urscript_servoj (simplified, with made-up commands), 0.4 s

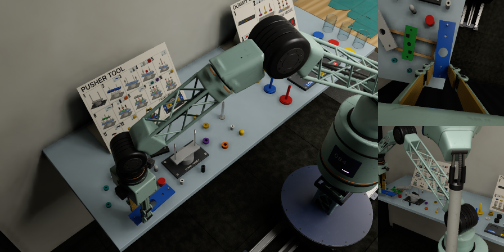R joints 20 53 71 0 55 -24, 939 -325 72, 1 0 -100, -7 100 0, 47. Torso joints 105. Base. Camera 1187 209 1197, -42 -48 -77, -75 66 0
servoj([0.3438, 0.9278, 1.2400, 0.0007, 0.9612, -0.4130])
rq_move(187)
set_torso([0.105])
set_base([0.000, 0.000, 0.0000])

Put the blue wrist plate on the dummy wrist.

servoj([0.3936, 0.7949, 1.4139, -0.0057, 0.9325, -0.4307])
rq_move(201)
set_base([0.000, 0.000, -0.0001])
